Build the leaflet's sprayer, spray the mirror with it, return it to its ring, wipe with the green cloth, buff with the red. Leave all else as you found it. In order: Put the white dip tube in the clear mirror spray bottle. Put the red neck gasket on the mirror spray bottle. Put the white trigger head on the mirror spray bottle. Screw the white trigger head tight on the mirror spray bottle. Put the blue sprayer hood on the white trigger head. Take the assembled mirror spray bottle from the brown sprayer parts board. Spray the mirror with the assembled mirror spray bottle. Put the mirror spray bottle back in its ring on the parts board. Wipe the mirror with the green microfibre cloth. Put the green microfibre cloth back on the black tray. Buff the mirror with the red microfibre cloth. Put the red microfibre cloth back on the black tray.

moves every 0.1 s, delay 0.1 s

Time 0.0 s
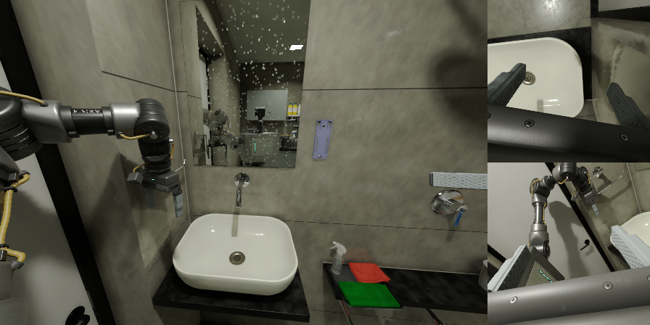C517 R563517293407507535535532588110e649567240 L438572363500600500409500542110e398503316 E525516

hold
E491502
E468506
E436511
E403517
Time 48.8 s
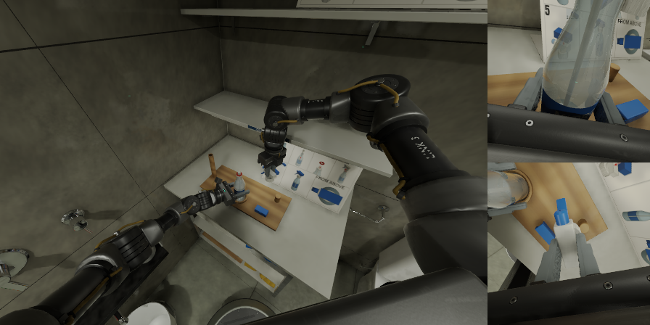C544 R526628372503600502585497553021e571535340 L502662376585517549550500413057e420619289 E489544

R458480497499519502500
R456488494499518502500
R471495495500511501500e478498499
R490499498500504501500e492497499
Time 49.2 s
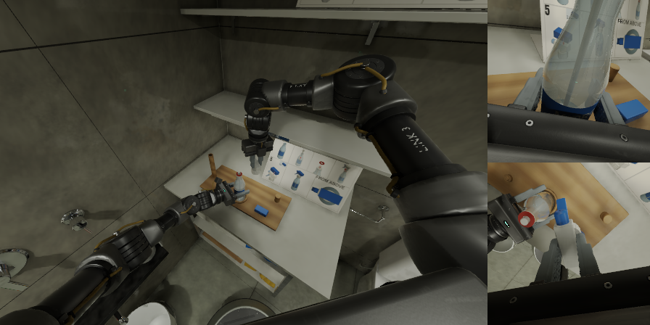C544 R509620370501600500596500529021e558531340 L503662376585517549550500413057e420619289 E489544

R500500500
hold
hold
hold
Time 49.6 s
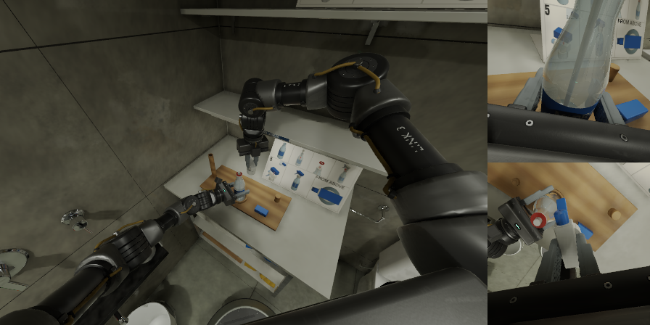C544 R508620370500600500596500527021e558531340 L502662376585517549550500413057e419619289 E489544

hold
L499499500
hold
hold
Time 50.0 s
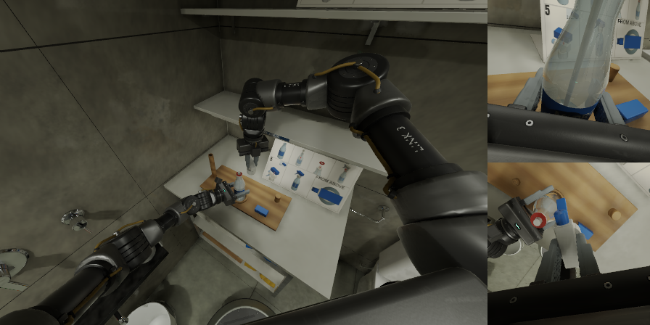C544 R508620370500600500596500527021e558531340 L502662376585517549550500413057e420619289 E489544

hold
hold
R488500502
R477501504
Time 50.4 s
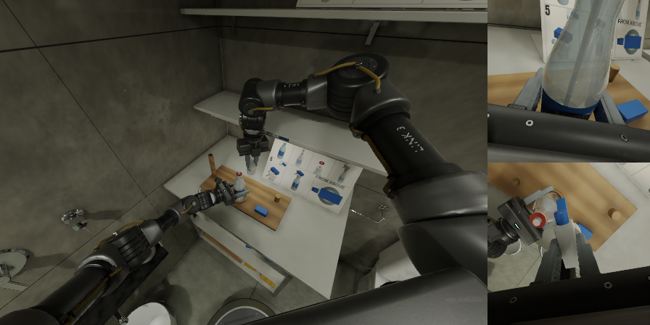C544 R508620370500600500596500527021e556531340 L502661376585517549550500413057e420619289 E489544

R471501505
R472502505
R481504503 L499500499
R492505501
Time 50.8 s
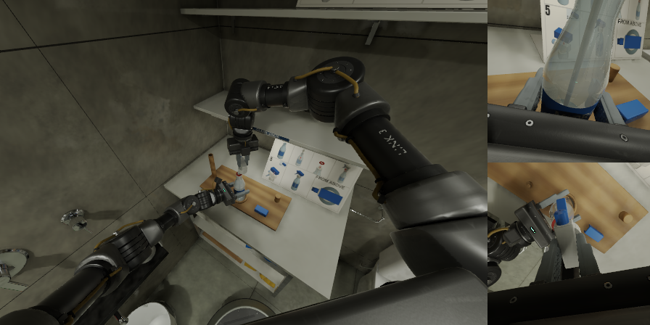C544 R497621372500600500596500527021e545533338 L502661376585517549550500413057e420619289 E489544

R498506501
R498506501
R498509500
R499512499
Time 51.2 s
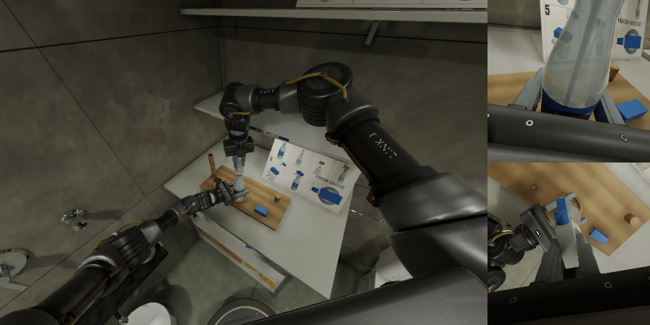C544 R495623373500600500596500527021e542536339 L502662376585517549550500413057e419619289 E489544

R500513499
R500512500
R501507500
R501503500
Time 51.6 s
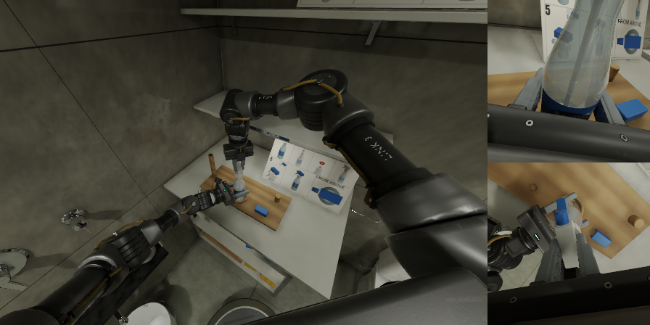C544 R495629373500600500596500527021e542538339 L502662376585517549550500413057e419619289 E489544

R500502500
hold
R500502500500503500500
R500502501500521500500
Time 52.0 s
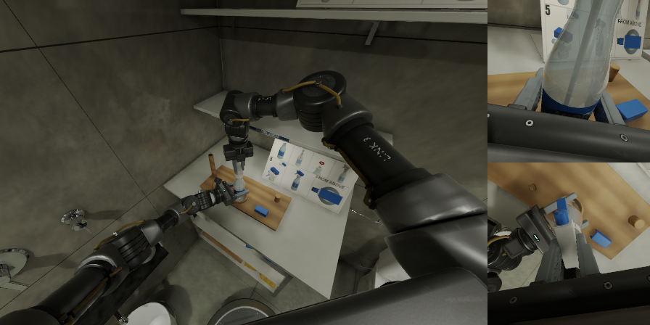C544 R495629373500600500596500527021e542539339 L502662376585517549550500413057e420619289 E489544

R500502501500541500500e501505501
R500502500500551500500
R500502500501554500500e503503501
R500502500501554501500e502501501
